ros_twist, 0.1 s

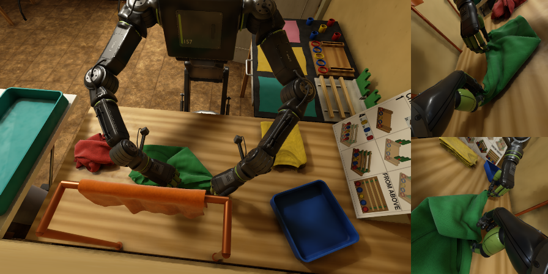R 571 -76 55, -1 0 -100, 15 99 0, 40, tips 15 19 125, 21 74 126, 4 75 125, -13 75 122, -28 77 109. L 589 127 54, -1 0 -100, -42 91 0, 0, tips 16 -46 122, 21 -60 126, 4 -53 124, -13 -50 122, -28 -52 110. Base. Camera 830 92 812, -51 -5 -86, -10 100 0

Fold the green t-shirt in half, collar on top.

right_twist: {linear: {x: 0.001, y: 0.000, z: -0.073}, angular: {x: 0.00, y: 0.00, z: 0.00}}
right_gripper: {position: 0.040}
right_thumb: {thumb_x: 0.000, thumb_y: 0.000, thumb_z: 0.000}
right_index: {index_x: 0.000, index_y: 0.000, index_z: 0.000}
right_middle: {middle_x: 0.000, middle_y: 0.000, middle_z: 0.000}
right_ring: {ring_x: 0.000, ring_y: 0.000, ring_z: 0.000}
right_little: {little_x: 0.000, little_y: 0.000, little_z: 0.000}
left_twist: {linear: {x: 0.000, y: 0.000, z: 0.000}, angular: {x: 0.00, y: 0.00, z: 0.00}}
left_gripper: {position: 0.000}
left_thumb: {thumb_x: 0.000, thumb_y: 0.000, thumb_z: 0.000}
left_index: {index_x: 0.000, index_y: 0.000, index_z: 0.000}
left_middle: {middle_x: 0.000, middle_y: 0.000, middle_z: 0.000}
left_ring: {ring_x: 0.000, ring_y: 0.000, ring_z: 0.000}
left_little: {little_x: 0.000, little_y: 0.000, little_z: 0.000}
cmd_vel: {linear: {x: 0.000, y: 0.000}, angular: {z: 0.00}}
